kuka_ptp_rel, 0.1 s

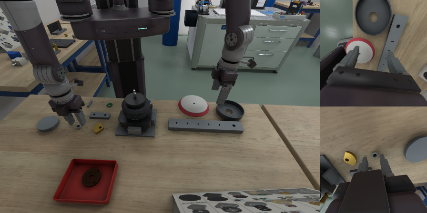R joints 14 39 56 79 3 6 3, 372 -266 38, 0 0 -100, -35 -94 -1, 37. L joints 16 43 31 80 0 26 -127, 465 308 125, -1 0 -100, 94 -35 0, 80. Torso joints 878. Base. Camera 851 -71 499, -69 23 -68, 30 95 2

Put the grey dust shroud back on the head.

L: PTP_REL {A1 2.37, A2 2.72, A3 -1.08, A4 -2.79, A5 0.28, A6 1.13, A7 -2.39}
L: GRIP(77.4)
